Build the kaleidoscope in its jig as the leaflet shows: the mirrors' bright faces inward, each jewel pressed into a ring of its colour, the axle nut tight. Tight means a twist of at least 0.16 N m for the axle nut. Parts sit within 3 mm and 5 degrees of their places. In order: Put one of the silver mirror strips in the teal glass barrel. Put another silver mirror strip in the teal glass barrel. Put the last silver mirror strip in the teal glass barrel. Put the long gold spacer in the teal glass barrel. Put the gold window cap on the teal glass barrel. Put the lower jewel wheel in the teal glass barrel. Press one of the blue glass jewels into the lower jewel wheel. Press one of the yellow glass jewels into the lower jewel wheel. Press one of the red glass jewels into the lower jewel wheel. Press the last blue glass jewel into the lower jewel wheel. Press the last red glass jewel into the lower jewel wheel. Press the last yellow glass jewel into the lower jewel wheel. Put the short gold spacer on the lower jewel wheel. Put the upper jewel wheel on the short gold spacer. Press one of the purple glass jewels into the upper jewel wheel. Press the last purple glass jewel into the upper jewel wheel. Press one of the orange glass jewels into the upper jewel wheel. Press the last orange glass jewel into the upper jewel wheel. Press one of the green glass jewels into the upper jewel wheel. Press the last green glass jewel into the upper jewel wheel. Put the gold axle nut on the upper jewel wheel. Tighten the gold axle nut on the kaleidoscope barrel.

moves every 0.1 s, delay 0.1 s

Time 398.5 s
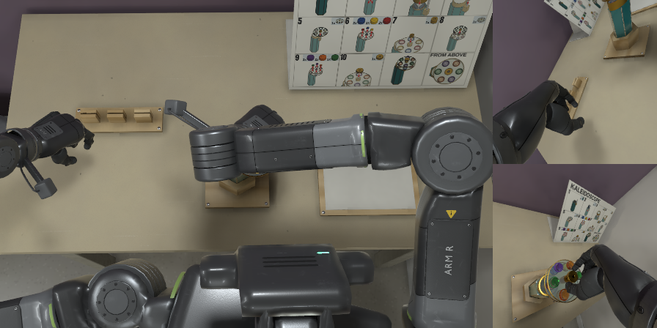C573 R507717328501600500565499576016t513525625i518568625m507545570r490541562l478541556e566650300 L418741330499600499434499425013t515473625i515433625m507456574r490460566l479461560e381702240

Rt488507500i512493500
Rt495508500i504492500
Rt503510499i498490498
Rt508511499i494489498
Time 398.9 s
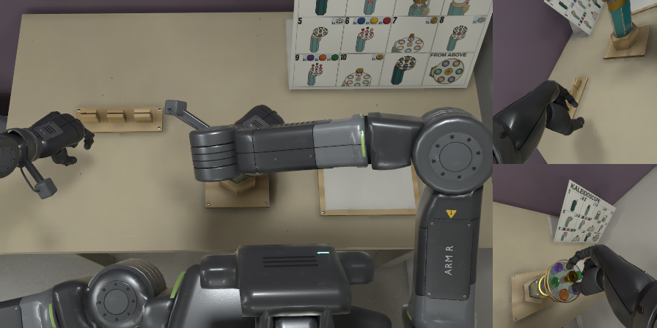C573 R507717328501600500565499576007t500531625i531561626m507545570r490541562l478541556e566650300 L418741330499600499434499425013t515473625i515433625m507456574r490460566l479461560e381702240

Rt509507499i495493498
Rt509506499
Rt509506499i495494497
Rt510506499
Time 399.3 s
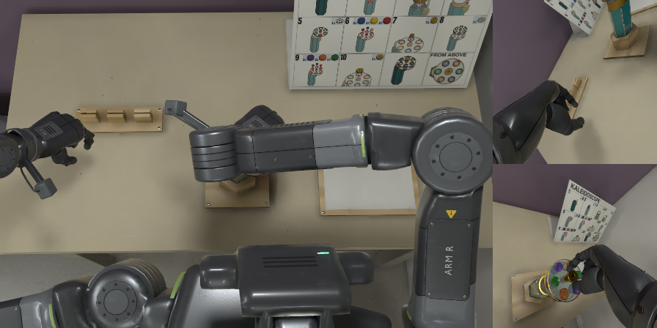C573 R507717328501600500565499576003t502534624i527558626m507545570r490541562l478541556e566650300 L418741330499600499434499425013t515473625i515433625m507456574r490460566l479461560e381702240

Rt510507498i494494497
Rt511507498i494494498
Rt511508497i494494497
Rt511509497i495492497
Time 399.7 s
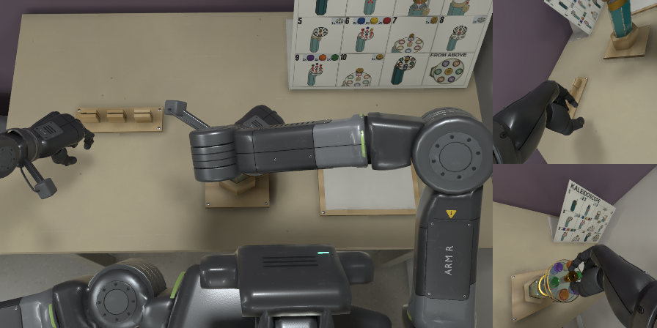C573 R507717328501600500565499576008t507531625i522561626m507545570r490541562l478541556e566650300 L418741330499600499434499425013t515473625i515433625m507456574r490460566l479461560e381702240

Ri496492497
Rt504500500i497501500
Rt502498500i499504500
Rt501496500i500505500
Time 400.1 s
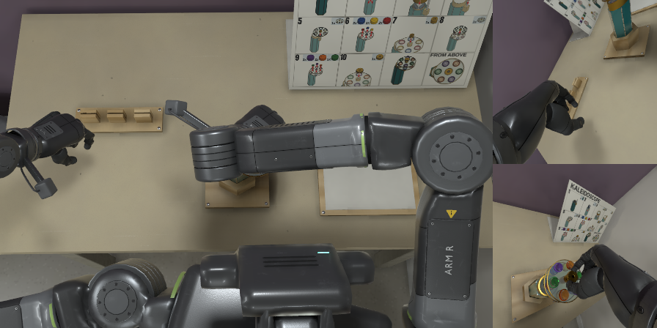C573 R507717328501600500565499576011t515529625i516563625m507545570r490541562l478541556e567650300 L418741330499600499434499425013t515473625i515433625m507456574r490460566l479461560e381702240

Rt498497500i503503500
Rt492499500i508501500
Rt486504500i512496500
Rt486507500i513493500
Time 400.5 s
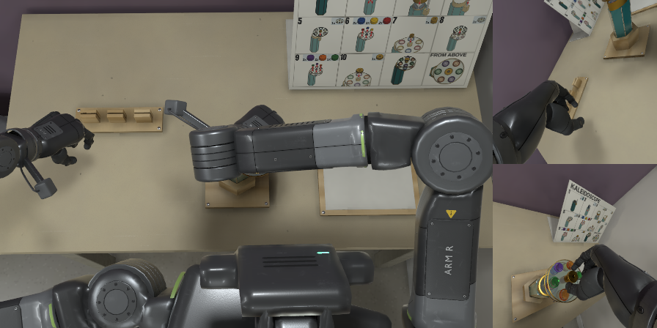C573 R507717328501600500565499576016t513525625i519568626m507545570r490541562l478541556e566650300 L418741330499600499434499425013t515473625i515433625m507456574r490460566l479461560e381702240

Rt492508500i507493500
Rt500509499i500492499
Rt507511499i495490498
Rt508511498i494490497
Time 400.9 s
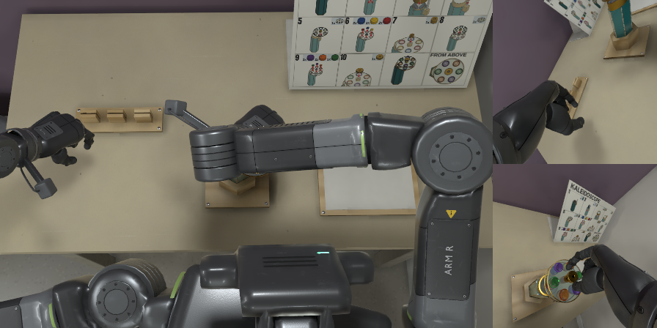C573 R507717328501600500565499576005t500533625i530560625m507545570r490541562l478541556e566650300 L418741330499600499434499425013t515473625i515433625m507456574r490460566l479461560e381702240

Rt509506500i496493498
Ri496494498
Rt510505499i495494497
Rt510506498i494494497
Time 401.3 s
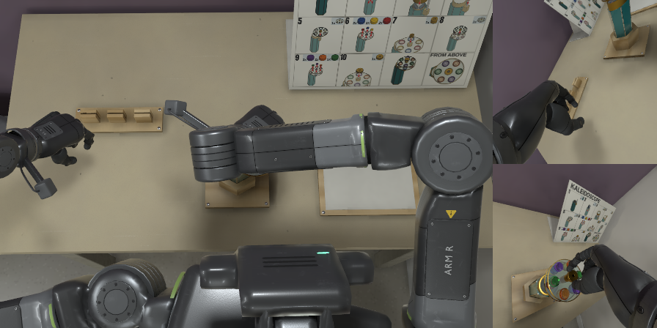C573 R507717328501600500565499576002t503534625i527558625m507545570r490541562l478541556e566650300 L418741330499600499434499425013t515473625i515433625m507456574r490460566l479461560e381702240

Rt511506498i493494497
Rt511508497i494494497
Rt511509497i495493497
Rt509510497i496492497
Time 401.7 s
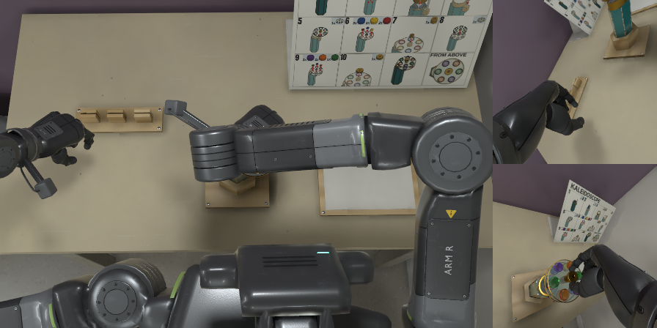C573 R507717328501600500565499576009t509530625i521562625m507545570r490541562l478541556e566650300 L418741330499600499434499425013t515473625i515433625m507456574r490460566l479461560e381702240

Rt508511497
Rt503499500i498502500
Rt501496500i499505500
Rt499496500i501505500
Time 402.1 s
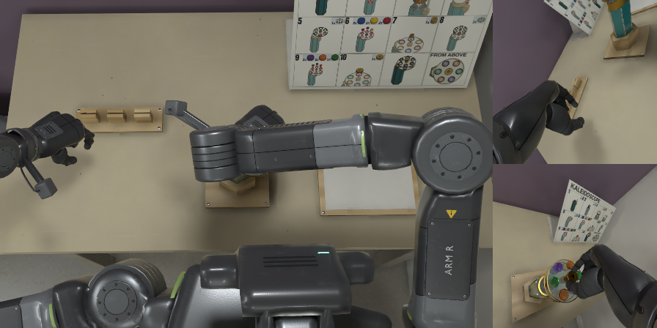C573 R507717328501600500565499576011t515529625i515564625m507545570r490541562l478541556e567650300 L418741330499600499434499425013t515473625i515433625m507456574r490460566l479461560e381702240

Rt494498500i506502500
Rt488502500i511498500
Rt485506500i513494500
Rt489508500i510493500
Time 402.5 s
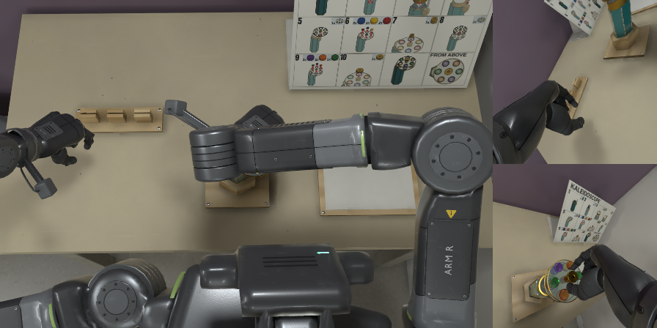C573 R507717328501600500565499576016t510525625i521567625m507545570r490541562l478541556e566650300 L418741330499600499434499425013t515473625i515433625m507456574r490460566l479461560e381702240

Rt497509499i503492499
Rt505510499i497490498
Rt508511499i494489498
Rt509506500i495493499
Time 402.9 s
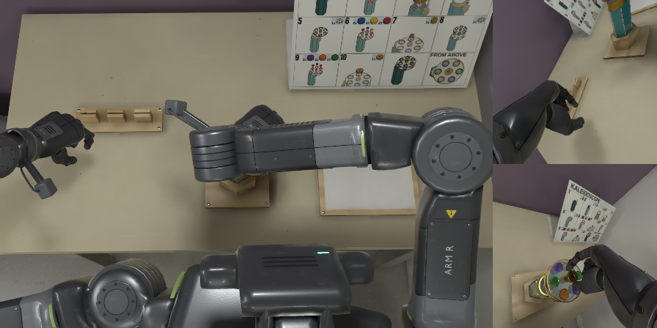C573 R507717328501600500565499576002t501535624i529558625m507545570r490541562l478541556e566650300 L418741330499600499434499425013t515473625i515433625m507456574r490460566l479461560e381702240

Rt509506499
Rt510506499i496495497
Rt510506498i495495497
Rt511507498i494495497
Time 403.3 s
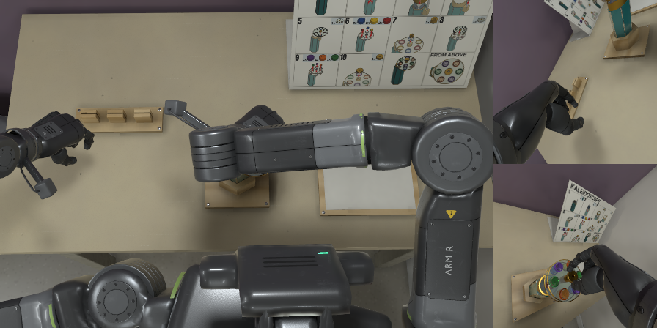C573 R507717328501600500565499576004t503533625i527558626m507545570r490541562l478541556e566650300 L418741330499600499434499425013t515473625i515433625m507456574r490460566l479461560e381702240

Rt511507498i494494498
Rt511509497i494493497
Rt510510497i495492497
hold
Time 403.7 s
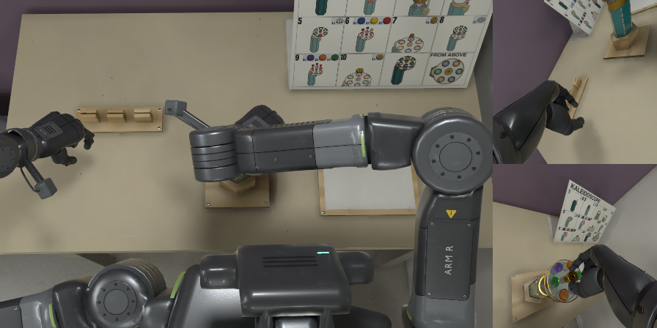C573 R507717328501600500565499576009t510529625i520562626m507545570r490541562l478541556e567650300 L418741330499600499434499425013t515473625i515433625m507456574r490460566l479461560e381702240

Rt503500500i498501500
Rt501497500i499504500
Rt501496500i500505500
Rt497497500i503503500
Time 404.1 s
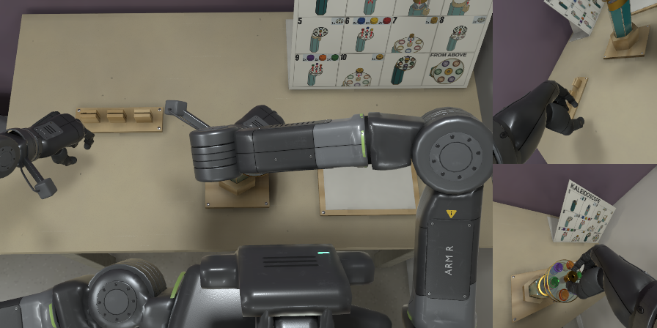C573 R507717328501600500565499576014t515527625i515566625m507545570r490541562l478541556e566650300 L418741330499600499434499425013t515473625i515433625m507456574r490460566l479461560e381702240

Rt491500500i509500500
Rt486505500i513496500
Rt487507500i513493500
Rt493508500i506492500
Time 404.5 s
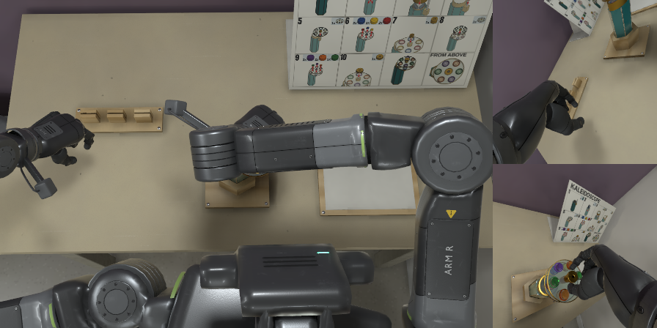C573 R507717328501600500565499576015t507526625i524566626m507545570r490541562l478541556e566650300 L418741330499600499434499425013t515473625i515433625m507456574r490460566l479461560e381702240

Rt502510499i499491499
Rt507511499i494489498
Rt510508499
Ri496494498
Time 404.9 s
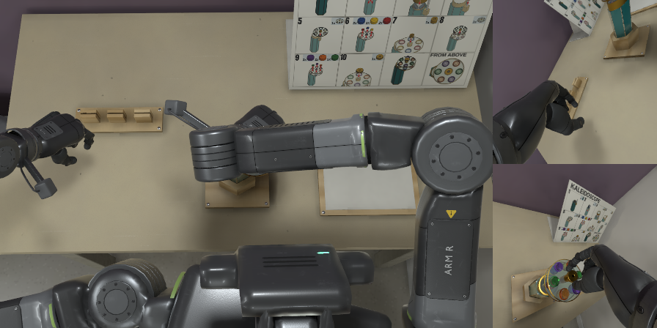C573 R507717328501600500565499576002t501535625i529558625m507545570r490541562l478541556e566650300 L418741330499600499434499425013t515473625i515433625m507456574r490460566l479461560e381702240

Rt509506499i495494497
Rt509506499
Rt510506498i494494497
Rt511507498i494494497
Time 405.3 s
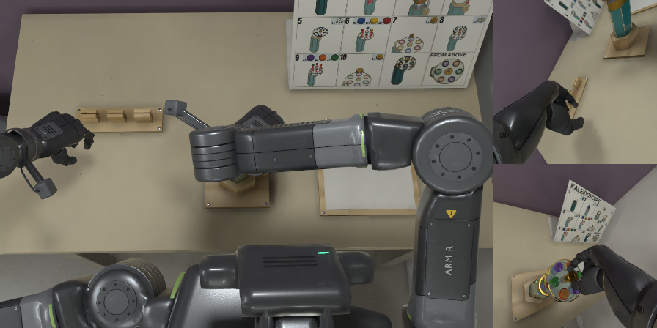C573 R507717328501600500565499576004t504533625i526559626m507545570r490541562l478541556e566650300 L418741330499600499434499425013t515473625i515433625m507456574r490460566l479461560e381702240

Rt512508497i494494497
Rt510509497i494493497
Rt509510497
Rt503500500i496501500
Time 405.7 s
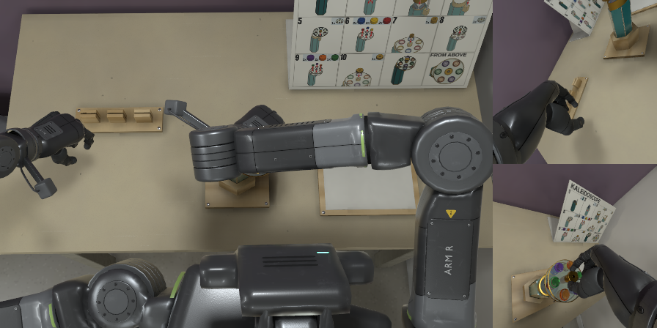C573 R507717328501600500565499576010t512529625i519563626m507545570r490541562l478541556e566650300 L418741330499600499434499425013t515473625i515433625m507456574r490460566l479461560e381702240

Rt501498500i498503500
Rt500496500i499505500
R501500500t498497500i502503500
Rt493499500i507501500
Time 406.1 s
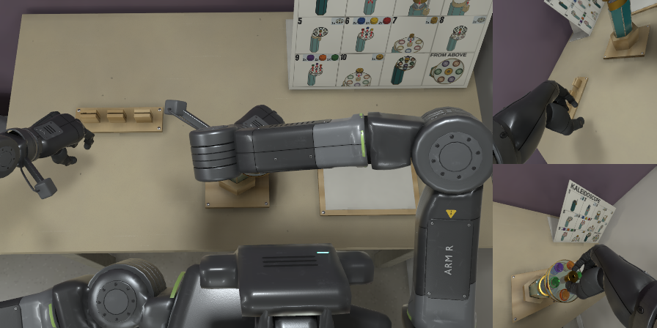C573 R507717328501600500565499576014t515527625i515566626m507545570r490541562l478541556e567650300 L418741330499600499434499425013t515473625i515433625m507456574r490460566l479461560e381702240

Rt487503500i512497500
Rt486506500i514494500
Rt491508500i509493500
Rt499509499i502492499
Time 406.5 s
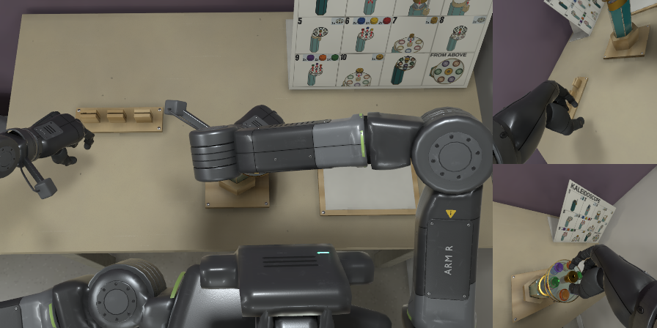C573 R507717328501600500565499576012t503528625i527565626m507545570r490541562l478541556e566650300 L418741330499600499434499425013t515473625i515433625m507456574r490460566l479461560e381702240

Rt506510499i496490498
Rt508511498i494489497
Rt508506500i495493498
Rt508506500
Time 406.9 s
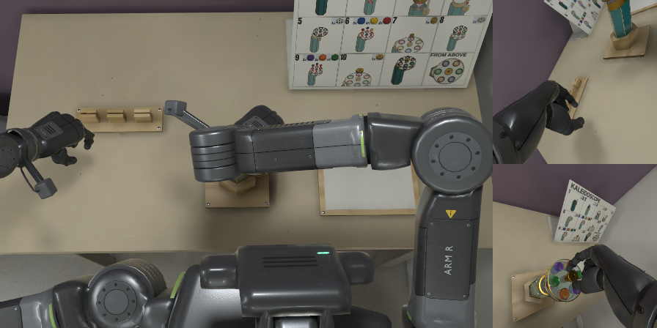C573 R507717328501600500565499576001t502535624i529558625m507545570r490541562l478541556e566650300 L418741330499600499434499425013t515473625i515433625m507456574r490460566l479461560e381702240

Rt509505500i496494498
Rt509506499i496494498
Rt509506498i495494497
Rt509507498i495494497
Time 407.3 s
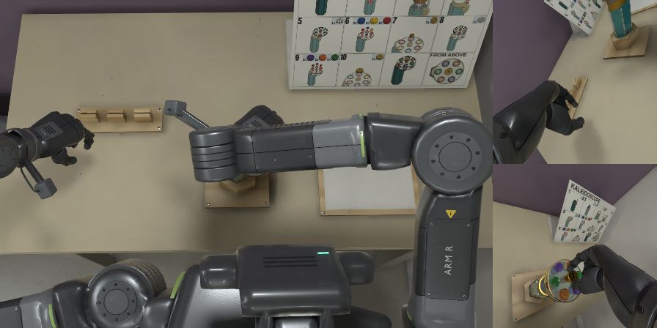C573 R507717328501600500565499576004t504533625i526559626m507545570r490541562l478541556e566650300 L418741330499600499434499425013t515473625i515433625m507456574r490460566l479461560e381702240

Rt509508498
Rt509508498i497493497
hold
Rt501499500i499502500
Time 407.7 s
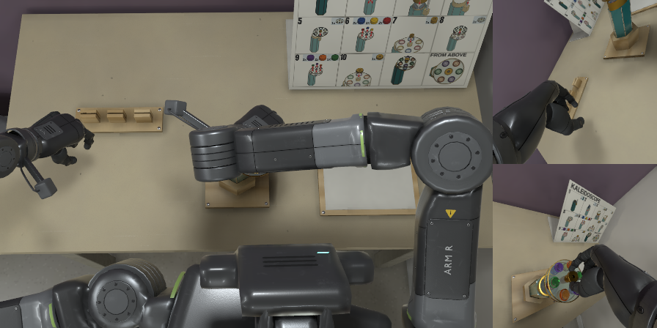C573 R507717328501600500565499576008t508530625i522561625m507545570r490541562l478541556e566650300 L418741330499600499434499425013t515473625i515433625m507456574r490460566l479461560e381702240

Rt498497500i501505500
hold
Rt496499500i504502500
Rt494502499i506498500
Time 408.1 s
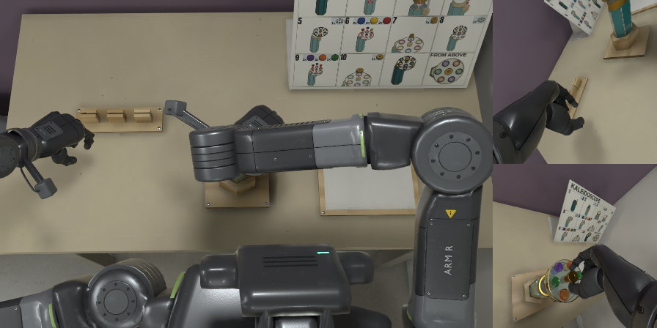C573 R507717328501600500565499576013t508528625i523565625m507545570r490541562l478541556e566650300 L418741330499600499434499425013t515473625i515433625m507456574r490460566l479461560e381702240

Rt492504500i507496500
Rt494505500i506495500
Rt499506500i502494500
Rt505509499i497492498
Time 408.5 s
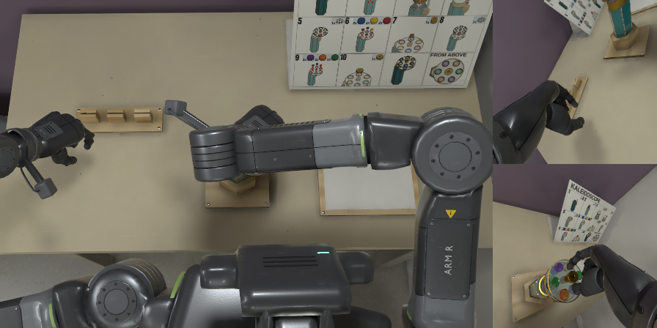C573 R507717328501600500565499576009t500530625i530562625m507545570r490541562l478541556e566650300 L418741330499600499434499425013t515473625i515433625m507456574r490460566l479461560e381702240

Rt508511499i493490498
Rt509507500
hold
Ri497494498
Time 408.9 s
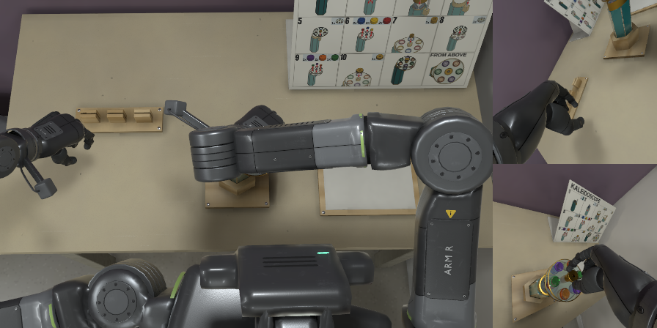C573 R506717328501600500565499576002t502535624i528558626m507545570r490541562l478541556e566650300 L418741330499600499434499425013t515473625i515433625m507456574r490460566l479461560e381702240

Rt508506499
hold
hold
Ri497494497
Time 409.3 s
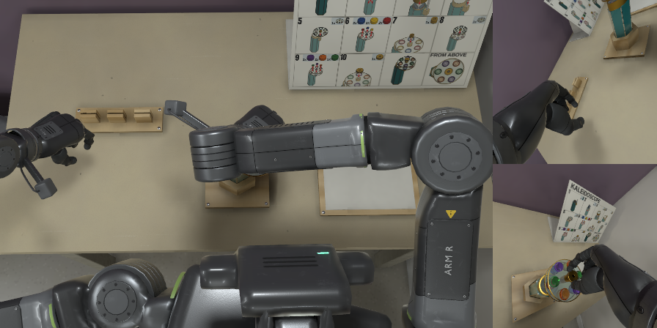C573 R507717328501600500565499576004t504533625i527558626m507545570r490541562l478541556e566650300 L418741330499600499434499425013t515473625i515433625m507456574r490460566l479461560e381702240

hold
hold
Rt505509498i497492497
Rt501505499i499496499
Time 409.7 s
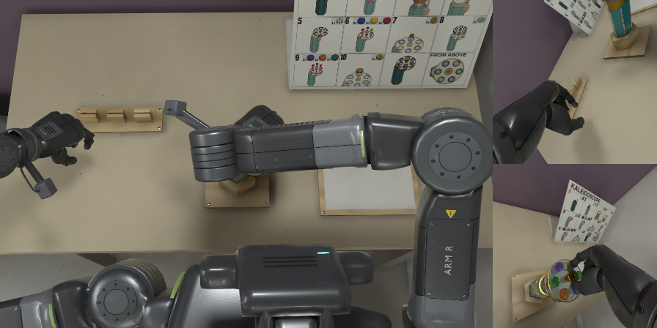C573 R507717328501600500565499576004t504533625i526559625m507545570r490541562l478541556e566650300 L418741330499600499434499425013t515473625i515433625m507456574r490460566l479461560e381702240

Rt497500500i502502500
Rt497498500i504504500
Rt500496500i500505500
Rt506494499i495507500
Rt511494500i489506500
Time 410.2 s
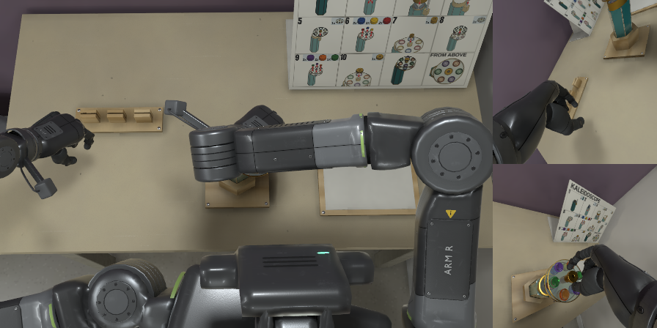C573 R507717328501600500565499576009t502530625i528563625m507545570r490541562l478541556e566650300 L418741330499600499434499425013t515473625i515433625m507456574r490460566l479461560e381702240

Rt512495500i488504500
Rt498501500i501499500
Rt501500500i500500501m499499503r500500502l500499502
Rt503500500i497501500m499499504r500499503l500498503
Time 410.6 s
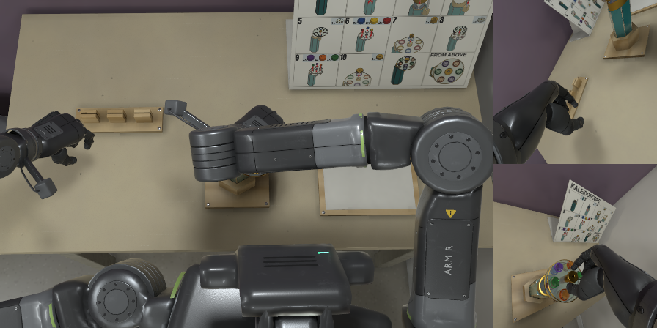C573 R507717328501600500565499576015t510526625i520567625m507545570r490541562l478541556e566650300 L418741330499600499434499425013t515473625i515433625m507456574r490460566l479461560e381702240

Rt506504500r500499503l501498503
Rt504507500i496496500
Rt501506500i499495500
Rt501500500i500494500m500500501
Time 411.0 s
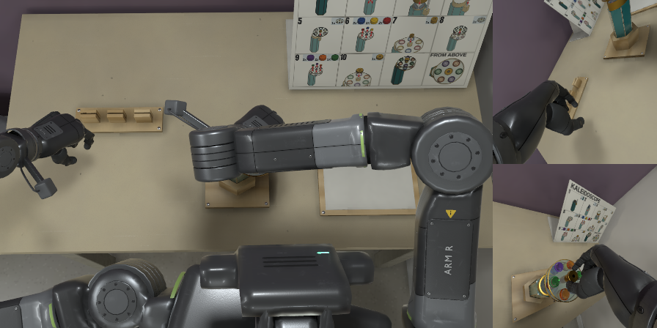C573 R507717328501600500565499576011t514530625i515567626m506544574r490540566l479539559e566650300 L418741330499600499434499425013t515473625i515433625m507456574r490460566l479461560e381702240

Rt500503499i500496499
Rt501509498i501493498m500500499r500500499l500500499
Rt501514496i501490497m500500497r500500497l500500497
hold
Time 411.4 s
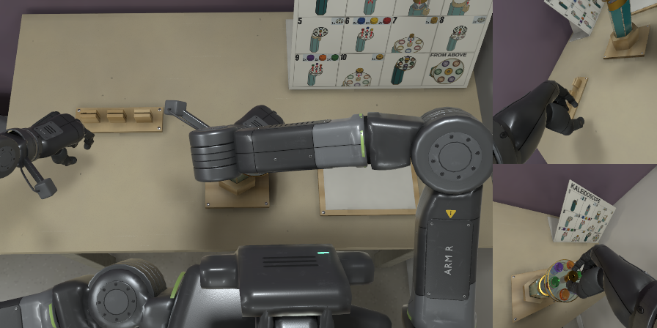C573 R507717328501600500565499576010t515530625i515565626m506544574r490540565l479539559e566650300 L418741330499600499434499425013t515473625i515433625m507456574r490460566l479461560e381702240

Rm500500497r500500497
Rt501511497m500500497r500500497l501501497
Rm500500497
Ri502489497m500500497r500500497
Rm500500497r500501497l500500498
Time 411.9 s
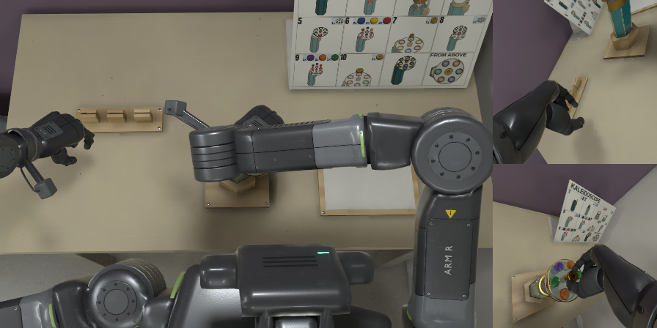C573 R507717328501600500565499576009t515530624i515565626m506544569r490540561l479540554e566650300 L418741330499600499434499425013t515473625i515433625m507456574r490460566l479461560e381702240

hold
Rm500500497r500501497l500501498
hold
Rm500500497r500501498l500501499
hold
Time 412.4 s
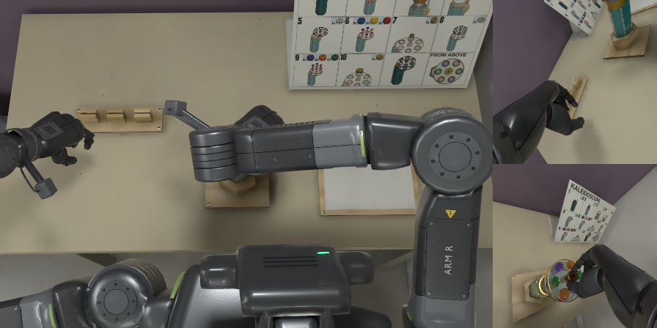C573 R507717328501600500565499576009t515530624i515565626m506544565r490541557l479541552e566650300 L418741330499600499434499425013t515473625i515433625m507456574r490460566l479461560e381702240

hold
Rm500501499r500501499l500501499
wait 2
Rt501507498i501493498m500499501r500499501l500499501
Rt500497500i500503500m500499502r500499502l500499502
Rt499495500i501505500m500499503r500499503l501499503
Rt494497500i505504500m500500503
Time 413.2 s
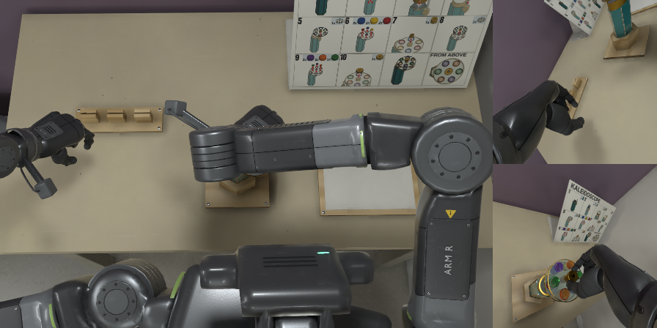C573 R507717328501600500565499576010t515529624i515565626m506544563r490542557l478541551e566650300 L418741330499600499434499425013t515473625i515433625m507456574r490460566l479461560e381702240

Rt489502500i511499500m500500503r500500502l501500502
Rt486506500i514494500r500500502
Rt489508500i510492500m500500502l500500501
Rt496509500i503492500l500500501
